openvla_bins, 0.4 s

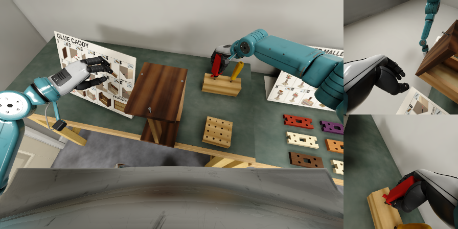R 218 -226 709, 0 47 88, -35 -83 44, 35, tips 14 22 124, 26 70 125, 5 74 125. L -207 -124 466, 42 -25 87, -62 62 48, 21, tips 15 -29 124, 21 -64 126, 4 -65 125. Base. Head 0 62. Camera 1478, 0 -47 -88

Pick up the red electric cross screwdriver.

129 121 114 128 128 128 55 130 129 129 128 128 128 128 128 128 128 128 128 128 128 128 56 128 128 128 128 128 128 128 128 128 128 128 128 128 128
